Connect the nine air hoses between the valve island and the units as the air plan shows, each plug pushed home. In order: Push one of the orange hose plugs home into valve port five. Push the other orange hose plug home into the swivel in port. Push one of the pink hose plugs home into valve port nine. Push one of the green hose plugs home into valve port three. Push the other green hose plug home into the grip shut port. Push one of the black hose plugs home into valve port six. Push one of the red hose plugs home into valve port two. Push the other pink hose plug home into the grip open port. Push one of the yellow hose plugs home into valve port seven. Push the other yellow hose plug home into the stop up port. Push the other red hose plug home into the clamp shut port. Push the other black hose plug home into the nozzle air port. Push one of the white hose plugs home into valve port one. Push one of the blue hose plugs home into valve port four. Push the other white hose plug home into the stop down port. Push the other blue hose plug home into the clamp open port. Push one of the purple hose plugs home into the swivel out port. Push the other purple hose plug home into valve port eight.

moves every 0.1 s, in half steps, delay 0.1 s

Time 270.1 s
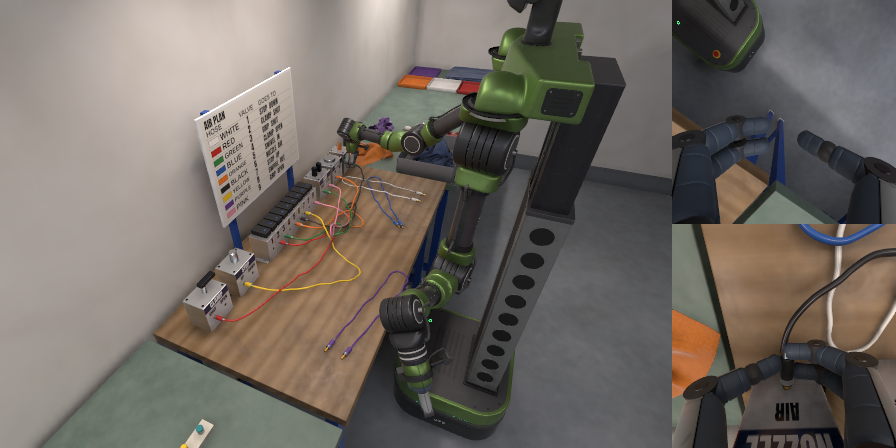C538 R513734661500600500462500408004t500491628i512508630m488514630e574668593 L539717361517598503517500401026t500522630i512479631m488479631e574697440

hold
R486494504
R498494500
R502496498
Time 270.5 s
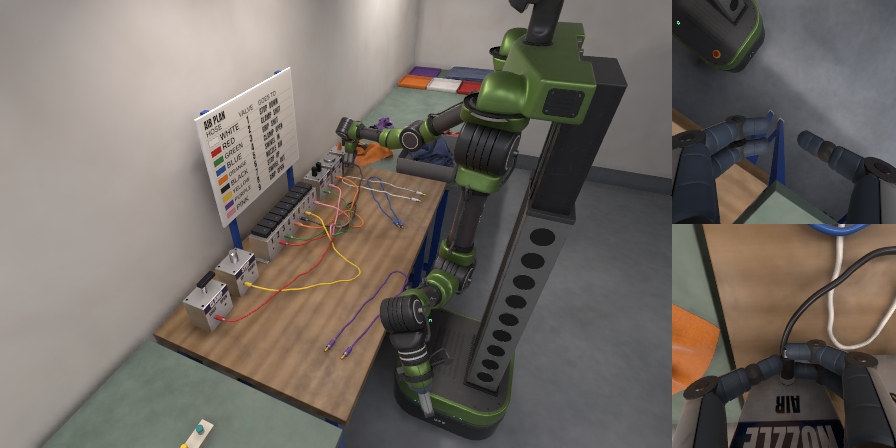C538 R512734662500600500462500408003t500491628i512508630m488515630e572665594 L540717361517598503517500401026t500522630i512479631m488479631e574697440

R502496498
hold
hold
hold
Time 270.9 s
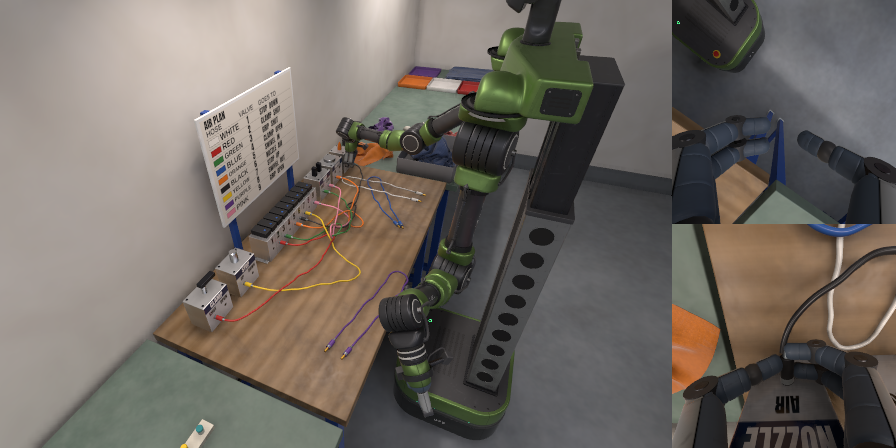C538 R512734662500600500462500407003t500491628i512508630m488514631e574667593 L539717361517598503517500401026t500522630i512479631m488479631e574697440

hold
R502498500
hold
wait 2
Rm500489494 L507500521500494502500
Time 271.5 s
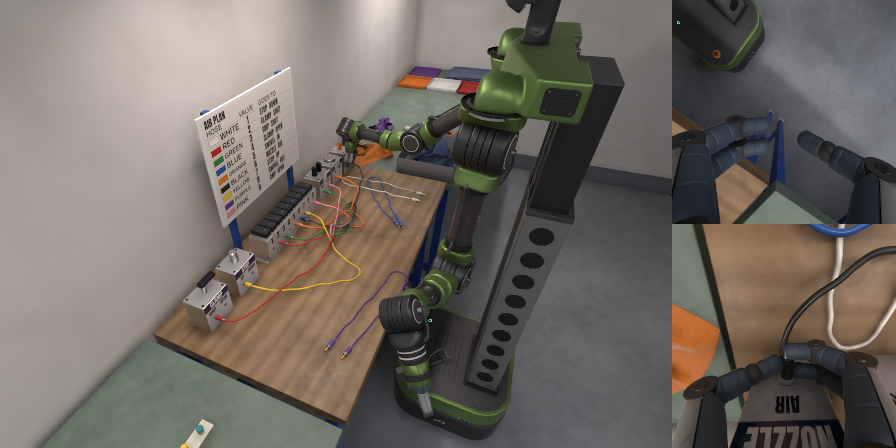C538 R512734662500600500462500407003t500491628i512508630m488515631e574668593 L539717361517598503517500401026t500522630i512479631m488479631e574697440

R502496498t500509494i500494496m500492495 L512500547500486504500
R502482498502500502500t500498499i500503499m500499498 L519502586500476504500
R505466495t500489501i500511500m500505499 L524502616503468506500
R521446491502502502500t500488501i500512500m500507500 L535502637505462505500
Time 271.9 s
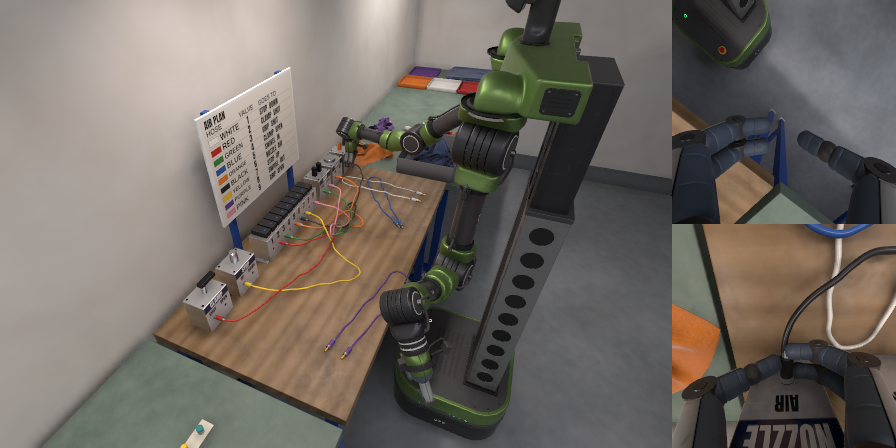C538 R512733661500600501462501407007t500489628i512511630m488514630e574668593 L541717369515599504525500403026t500522630i512479631m488479631e576698443

R547436486500508498500t500489502i500510501 L546502643505458505500
R586446479497514494500t500495501 L554502641501458508500
R619462471495520491500i500502501 L554504630497460510500
R647480464493522489500 L537504608494462517500
